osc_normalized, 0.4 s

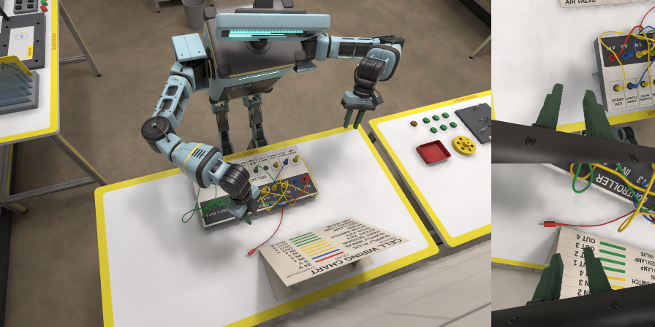R 674 -194 185, 34 22 -91, -58 82 -2, 28. L 474 266 282, 40 -15 -90, -35 -94 0, 28. Base. Camera 887 -348 1056, -42 20 -88, 31 95 7

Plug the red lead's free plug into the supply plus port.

[0.035, -0.049, -0.020, 0.048, -0.009, -0.128, 0.49, 0.000, 0.000, 0.000, 0.000, 0.000, 0.000, 0.49, 0.000, 0.000, 0.000]
